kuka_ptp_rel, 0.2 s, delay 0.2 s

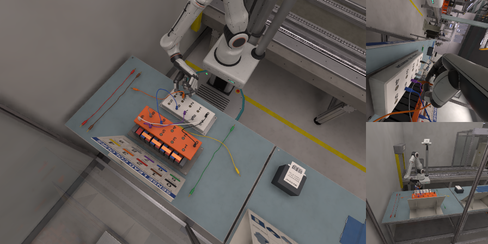R joints 47 16 136 -84 -96 -17, 477 -64 119, 85 30 -43, -32 95 2, 0, tips 24 50 155, 26 77 157, 9 63 94, -14 59 84, -31 58 76. Torso joints 525. Base. Camera 942 165 1113, -32 -14 -94, -54 84 5

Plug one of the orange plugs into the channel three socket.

PTP_REL {A1 -0.69, A2 0.85, A3 -0.77, A4 -1.97, A5 2.15, A6 1.75}
SET_middle({middle_x 0.0, middle_y 1.0, middle_z -2.2})
SET_ring({ring_x 0.3, ring_y 0.3, ring_z -1.3})
SET_little({little_x 0.2, little_y 0.0, little_z -1.6})
